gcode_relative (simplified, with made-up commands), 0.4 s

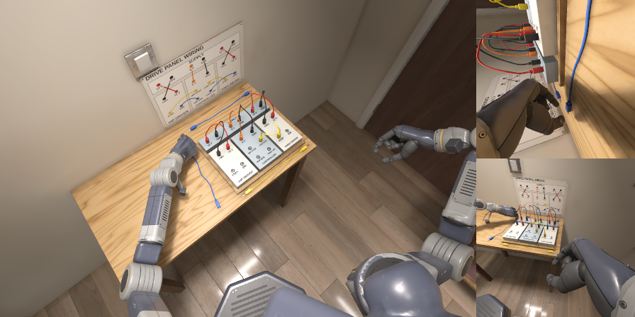R 380 -467 234, -5 53 -85, 98 17 6, 10, tips 15 29 124, 15 65 126, 6 44 75, -10 40 66, -21 39 60. L 743 90 36, 79 19 -58, -23 97 1, 10, tips 15 -29 124, 15 -65 126, 6 -43 74, -10 -40 66, -22 -39 59. Base. Camera 156 30 957, 44 -12 -89, -33 -94 -3

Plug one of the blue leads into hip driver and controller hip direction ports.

T1 G91 G1 X44.3 Y77.8 Z1.9 A0.0 B0.0 C0.0 S10.2
T2 G91 G1 X-0.2 Y-4.3 Z-18.3 A0.0 B-0.6 C6.0 S9.9
T2 M100 (thumb) -0.5 -2.7 0.1
T2 M100 (index) -0.3 2.4 0.3
